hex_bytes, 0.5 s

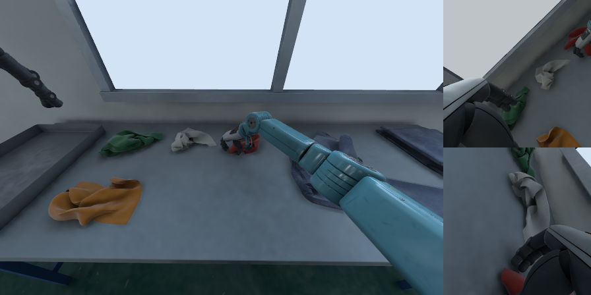R 47 450 516, 9 98 15, -85 -1 53, 46, tips 15 16 124, 21 77 125, 4 78 125. L -296 102 190, 0 100 0, 0 0 -100, 96, tips 15 12 123, 21 -106 124, 4 -106 125. Base. Head 0 40. Camera 466, 0 64 77, 100 0 0

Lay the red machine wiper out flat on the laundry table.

7F58017FB800800800ACD7FD8718008047837FC8017857FD800800800800800800000800800800800800800800800800800800800800800
